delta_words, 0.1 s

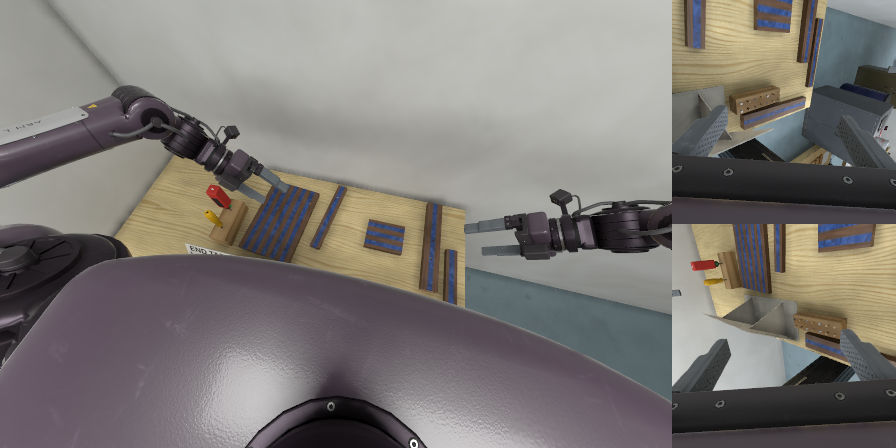R 331 483 187, -69 71 18, 68 71 -18, 110. L -168 484 318, 68 71 -18, 68 -71 -18, 110. Base. Camera 915, 0 90 43, 100 0 0

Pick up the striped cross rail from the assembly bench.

R left 1 up 1 near 1 tipaway 0 L left 1 near 2 tipaway 0 B500500500
